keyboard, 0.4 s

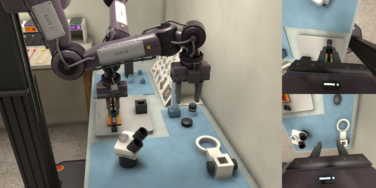R 145 418 710, 0 100 1, 99 0 12, 50. L -110 549 839, 0 100 0, -99 0 -13, 19. Base. Camera 655, 0 49 87, 100 1 0

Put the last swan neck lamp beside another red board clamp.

L> f12 s3 x11
